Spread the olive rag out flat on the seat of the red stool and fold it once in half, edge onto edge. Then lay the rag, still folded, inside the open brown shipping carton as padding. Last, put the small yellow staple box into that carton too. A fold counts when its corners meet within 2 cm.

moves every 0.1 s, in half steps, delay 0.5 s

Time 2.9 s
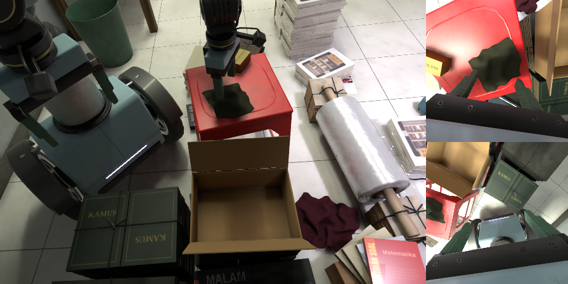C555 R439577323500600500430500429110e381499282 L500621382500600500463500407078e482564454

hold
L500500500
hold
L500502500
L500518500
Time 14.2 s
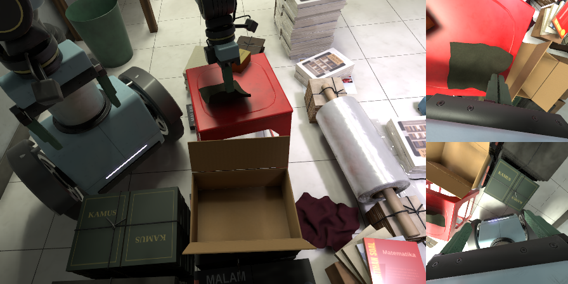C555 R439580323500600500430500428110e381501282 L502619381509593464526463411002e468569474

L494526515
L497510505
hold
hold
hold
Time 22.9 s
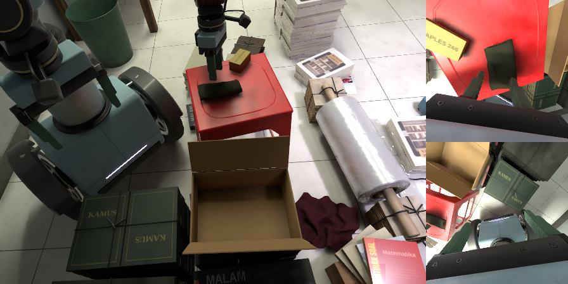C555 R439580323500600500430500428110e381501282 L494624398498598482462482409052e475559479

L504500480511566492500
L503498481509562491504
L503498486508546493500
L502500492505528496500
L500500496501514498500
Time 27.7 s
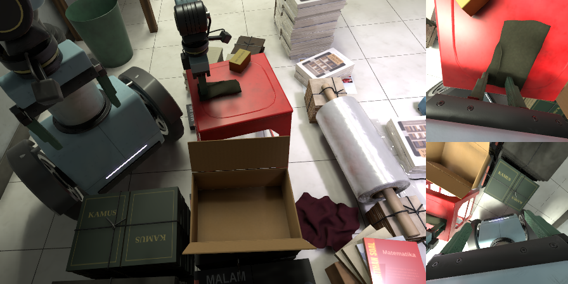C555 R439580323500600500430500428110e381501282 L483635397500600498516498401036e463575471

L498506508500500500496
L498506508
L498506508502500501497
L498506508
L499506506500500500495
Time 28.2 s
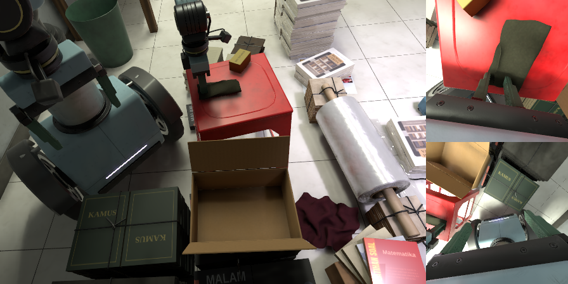C555 R439580323500600500430500428110e381501282 L483635398500600497516497401029e463575471

L499506506
L499506506
L497506505
hold
hold
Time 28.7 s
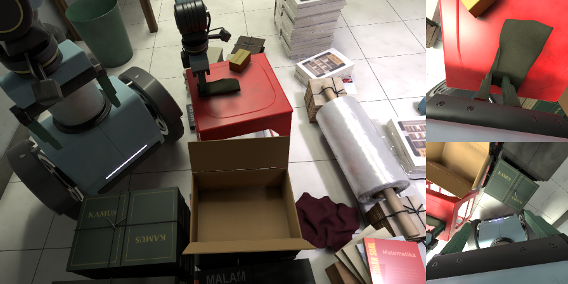C555 R439580323500600500430500428110e381501282 L482635399500600497516497401018e463574473

L498504504508500502500
L498504504516500504500
L498504504517500502508
L498504508
R500500500 L497504510502500501510
L498506512
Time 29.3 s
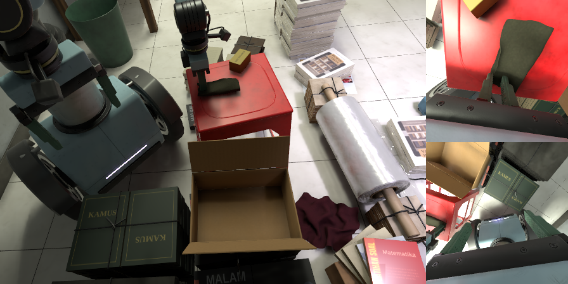C555 R439580323500600500430500428110e381501282 L482635400501600497516497401018e463574473

L497506510494500499500
L498506508488500498500
L498506504488500498500
hold
hold
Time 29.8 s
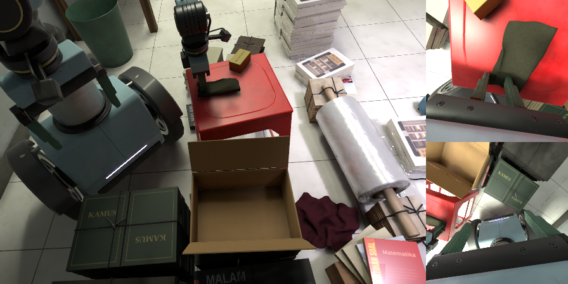C555 R439580323500600500430500428110e381501282 L482635401499600505516505401035e464574471

hold
L499504502500500500496
L499504506
L498504508500500500495
L498504508
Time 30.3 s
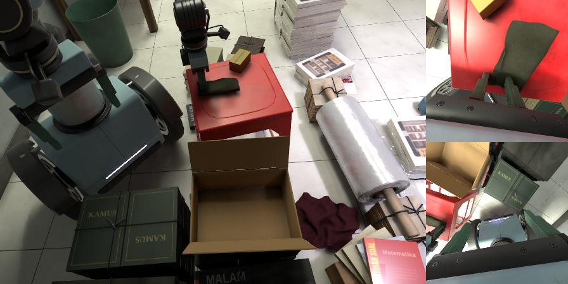C555 R439580323500600500430500428110e381501282 L482635402501600497516497401034e463573475

L499504506500500500496
L499504506
L496504507500500500495
L496504507
L498504508502500501496
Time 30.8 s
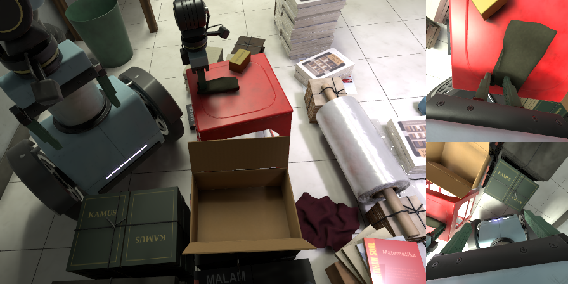C555 R439580323500600500430500429110e381501282 L482635403501600496516496401026e462572476

hold
L499506506500500500500
hold
hold
hold
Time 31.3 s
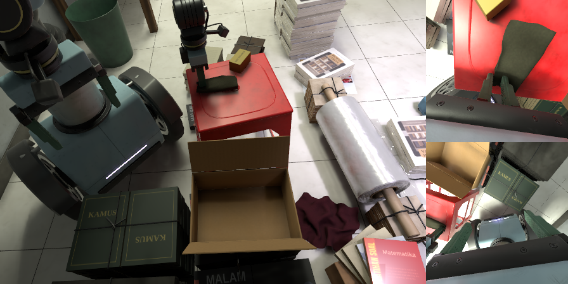C555 R439580323500600500430500428110e381501282 L482635404501600495516495401015e462571478

L498480504502500501508
L500458504502506501519
L506460497500528500500
L513474489501552498515
L517486484503566499500
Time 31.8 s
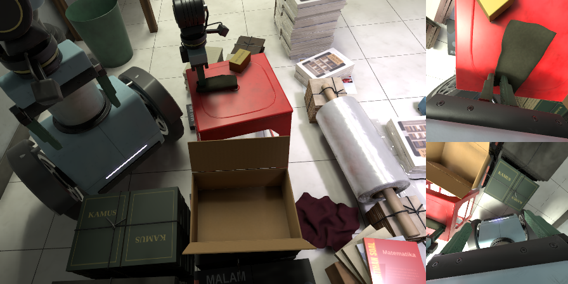C555 R439580323500600500430500428110e381501282 L482635405501600495516495401014e462571479

L517492484503572499510
L517496484501574498500
L518496482501572498510
L518496482502572496500
L518494482502574496510
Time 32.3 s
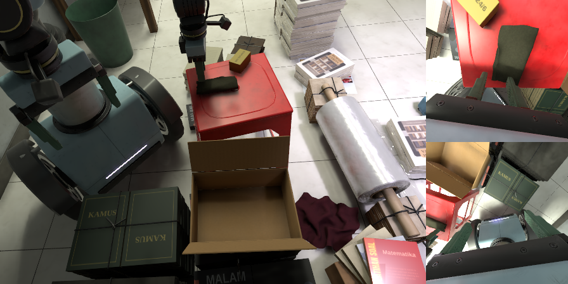C555 R439580323500600500430500428110e381501282 L483627403500600496489496401043e469566478

L518494482501574498500
L518494482501572498509
L517496484501570498500
L516496486503566499504
L513498489503550499500
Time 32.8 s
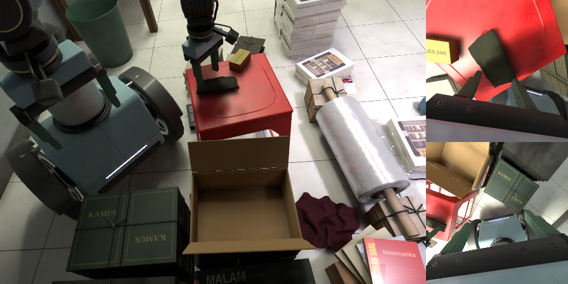C555 R439580323500600500430500428110e381501282 L488626399500600498428499431070e477562472

L509498491501534498500
hold
L501498498500504500500
hold
hold
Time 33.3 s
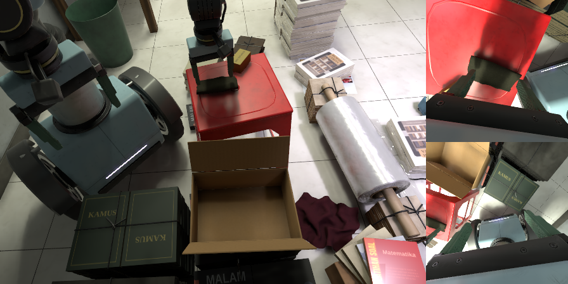C555 R439580323500600500430500428110e381501282 L493625394500600500401500488086e482560467

L498502504500486500496
L498504508500470500489
L499506511500452500500
L500506513500438500492
L499506515500432500500
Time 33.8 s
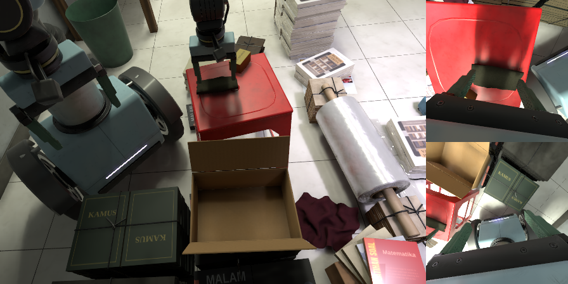C555 R439580323500600500430500428110e381501282 L494624394500600500400500499086e483560466

L496508516500432500493
L497508514500432500500
L497506514500430500492
L497506514500430500500
L499508515500432500493
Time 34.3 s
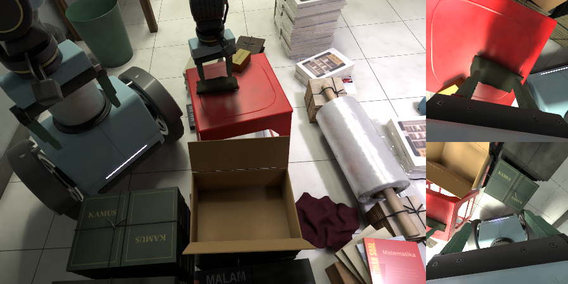C555 R439580323500600500430500428110e381501282 L493625396500600500406500466067e481561468

L500508513500432500500
L497508510499432502495
L497510510499442502500
L499516511500456500500
L500526509500476500500
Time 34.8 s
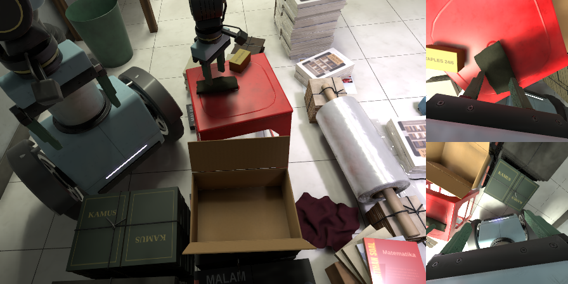C555 R439580323500600500430500429110e381501282 L493627400500600500452501412046e475565472

L499532506500492500500
L501522503
L500508500
L500502500
hold
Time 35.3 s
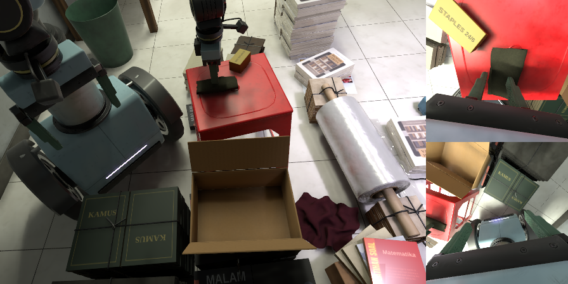C555 R439580323500600500430500428110e381501282 L492631403500600500502500400040e469569474

hold
L500502500
L500504500
L500506500
L500508500
hold
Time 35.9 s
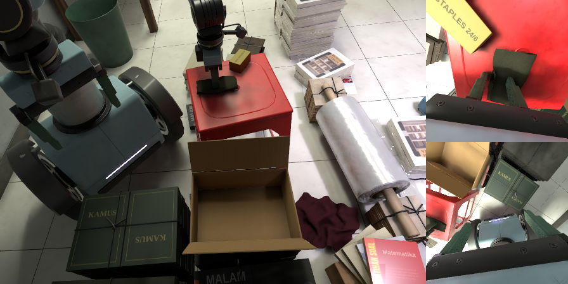C555 R439580323500600500430500428110e381501282 L492635404500600500504500400040e468569474

hold
L499508502502500501460
hold
hold
hold
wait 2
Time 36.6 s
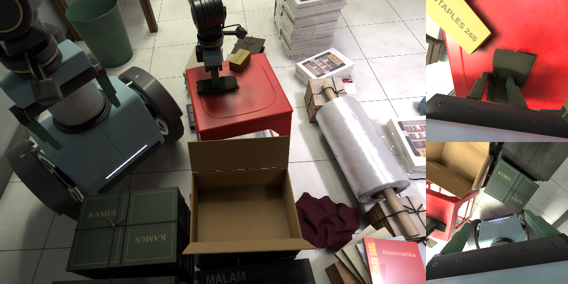C555 R439580323500600500430500428110e381501282 L492635404500600499504499400039e468570474

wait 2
L497486492
L495464479
L498444456499500497500
L499438438497500496500
L500452419490498493500
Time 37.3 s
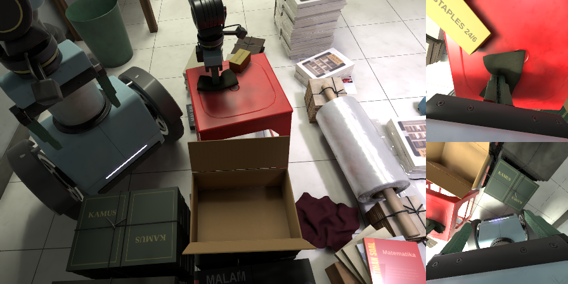C555 R439580323500600500430500428110e381501282 L492635404500600500504500400004e468570474

L502470406481496488500
L503480400480496487500
L504484398480496487500
L504486398480498487500
L504484398480496487500
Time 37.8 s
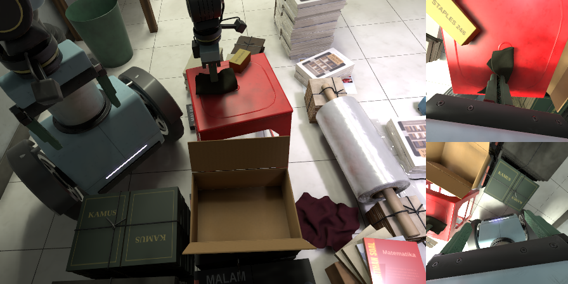C555 R439580323500600500430500428110e381501282 L492623393502600498504498400004e472572464

L502484397479496484500
L501484399479496484500
L504484403480498487500
L503486409481498488500
L501490428485498490500
